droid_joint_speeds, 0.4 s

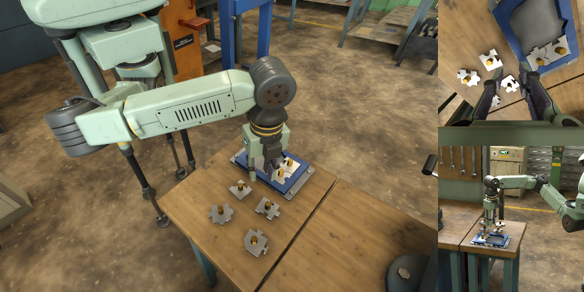R joints 44 108 -78 100 -69 98 -98, 701 79 77, 0 0 -100, 37 93 0, 30. Torso joints 579. Base. Camera 924 -182 523, -58 38 -72, 60 80 -7

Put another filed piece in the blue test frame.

[0.19, 0.04, -0.02, 0.06, 0.05, -0.06, 0.55, 0.75, 0.000, 0.000, 0.000, 0.000]
